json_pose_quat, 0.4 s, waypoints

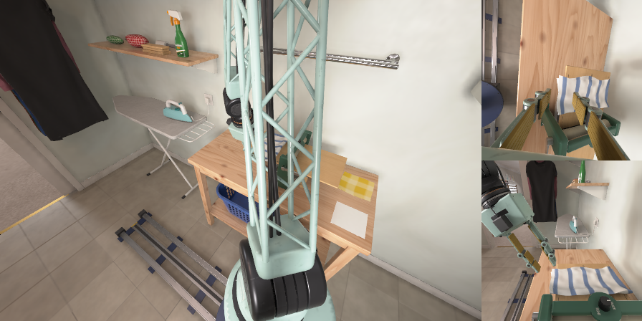R 354 -477 207, -1 -45 -89, -1 -89 45, 60. Camera 26 141 749, 41 -62 -67, -83 -56 0
{"arm": {"position": [0.354, -0.477, 0.207], "rotation": [0.231, 0.973, -0.004, -0.002], "gripper": 0.060}}

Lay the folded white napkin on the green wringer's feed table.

{"arm": {"position": [0.386, -0.505, 0.265], "rotation": [0.134, 0.991, -0.002, -0.002]}}
